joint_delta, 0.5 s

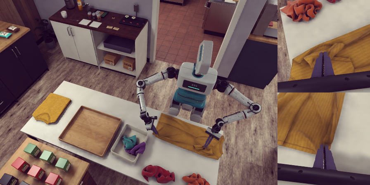R joints 70 53 -89 82 108 -59 -79, 505 -216 41, 3 50 -87, 99 11 10, 4. L joints 81 67 -110 122 38 -45 61, 485 248 66, 55 -17 -81, -30 -95 0, 3. Torso joints 398. Base. Camera 1392 -44 1721, -59 -23 -77, -36 93 -1

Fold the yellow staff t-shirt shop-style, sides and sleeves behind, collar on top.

R464511527505512496316497 L421543503570345482604498 B500500500
